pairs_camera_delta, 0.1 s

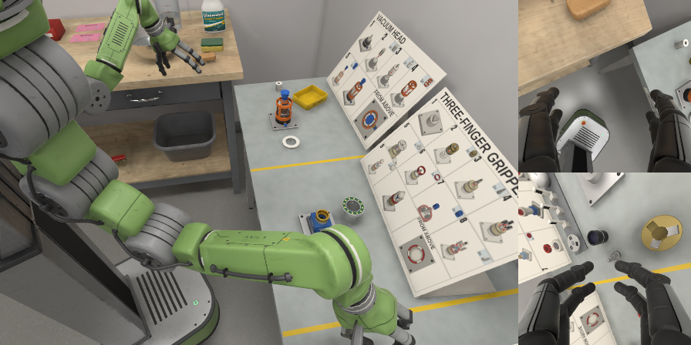R 217 284 521, 49 68 55, -82 14 55, 29, tips 18 -23 147, 18 23 147, -18 22 147, -18 -23 147. L -272 -371 1041, 31 48 82, 92 7 -39, 126, tips 18 74 147, 18 -74 147, -18 -74 147, -18 74 147. Base. Camera 690, 0 -65 -76

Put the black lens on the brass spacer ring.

R: position x=+8 y=+31 z=-26 rotation rx=-13.4 ry=-13.1 rz=-11.1 index index_x=+0 index_y=+0 index_z=+0 middle middle_x=+0 middle_y=+0 middle_z=+0 ring ring_x=+0 ring_y=+0 ring_z=+0 | L: position x=+0 y=+0 z=+0 | base forward=+0 left=+0 turn_left=+0.0
